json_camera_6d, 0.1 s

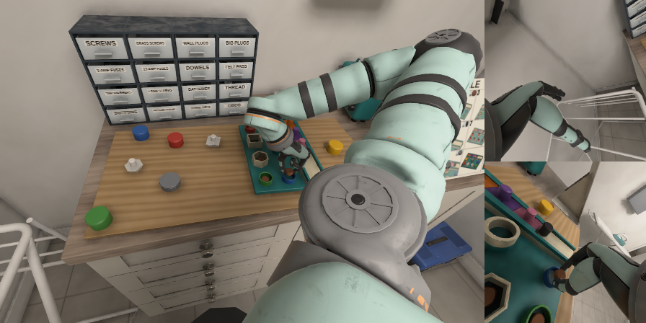R 129 23 594, -7 69 72, 100 6 4, 9, tips 13 24 104, 13 54 105, 5 37 53. L -479 40 88, -7 70 71, 78 49 -40, 81, tips 13 10 103, 18 -89 104, 3 -90 105. Base. Head -52 42. Camera 494, 7 -70 -71
{"right": {"position": [0.129, 0.023, 0.594], "rotation": [0.017, -0.717, 0.697, 0.997, 0.063, 0.040], "gripper": 0.009, "thumb": [0.013, 0.024, 0.104], "index": [0.013, 0.054, 0.105], "middle": [0.005, 0.037, 0.053]}, "left": {"position": [-0.479, 0.040, 0.088], "rotation": [0.621, -0.528, 0.579, 0.780, 0.485, -0.395], "gripper": 0.081, "thumb": [0.013, 0.010, 0.103], "index": [0.018, -0.089, 0.104], "middle": [0.003, -0.090, 0.105]}, "base": [0.000, 0.000, 0.000], "head": [-0.899, 0.738]}

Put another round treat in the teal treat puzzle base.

{"right": {"position": [0.132, 0.026, 0.598], "rotation": [0.038, -0.710, 0.704, 0.997, 0.073, 0.019], "gripper": 0.000, "thumb": [0.014, 0.031, 0.103], "index": [0.014, 0.047, 0.103], "middle": [0.005, 0.037, 0.054]}, "left": {"position": [-0.479, 0.039, 0.088], "rotation": [0.622, -0.528, 0.578, 0.780, 0.485, -0.396], "gripper": 0.081, "thumb": [0.013, 0.010, 0.103], "index": [0.018, -0.089, 0.104], "middle": [0.003, -0.090, 0.105]}, "base": [0.000, 0.000, 0.000], "head": [-0.897, 0.737]}
